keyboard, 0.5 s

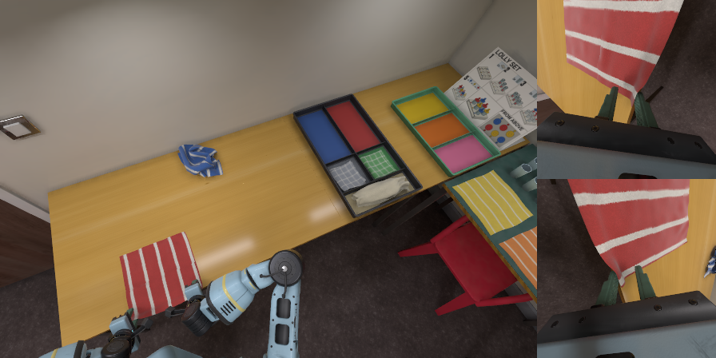R -218 1095 118, -22 83 51, -34 -56 76, 30. L -430 1094 22, -23 83 51, 34 56 -76, 30. Base. Camera 1943, 4 89 46, 100 -4 0

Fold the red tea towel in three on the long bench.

R> d1 f4 s4 x12 L> d2 f4 s3 x12
